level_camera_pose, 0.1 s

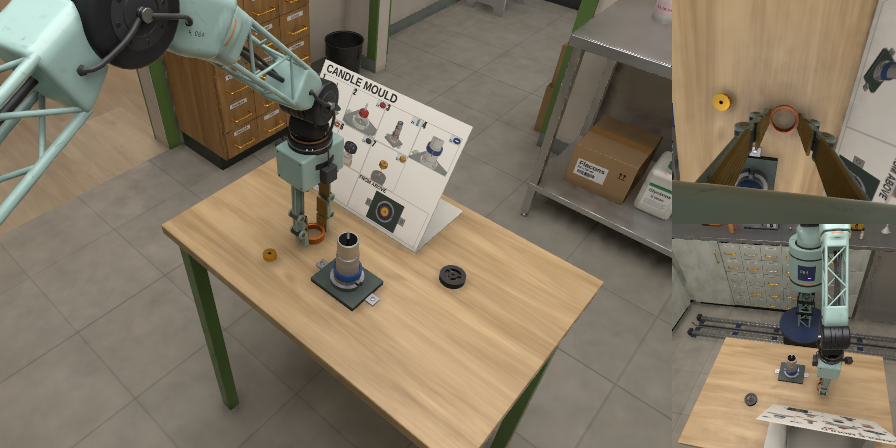R -50 871 890, 0 100 0, 68 0 73, 54. Camera 897, 0 69 72, 100 0 0
R488718472500600500568500573054

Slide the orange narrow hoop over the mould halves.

R488716472500600500568500573048
